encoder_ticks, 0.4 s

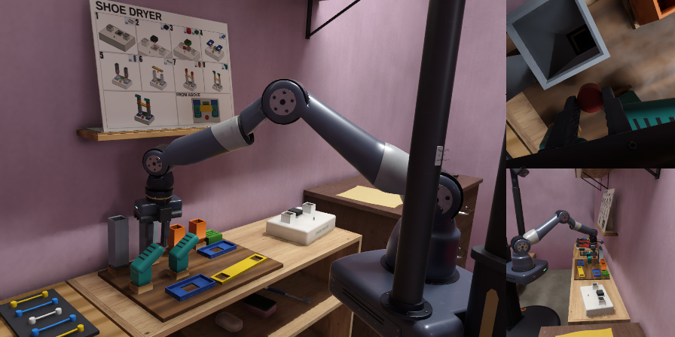R joints -54 66 47 -4 63 42, 444 507 813, 9 3 -100, 23 -97 0, 28. Torso joints 465. Base. Camera -557 690 1227, 89 -40 -20, -40 -92 5
1434,2798,2583,2007,2763,2530,28,465,0,0,2048

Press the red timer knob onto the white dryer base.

1435,2788,2591,2004,2764,2531,0,465,0,0,2048
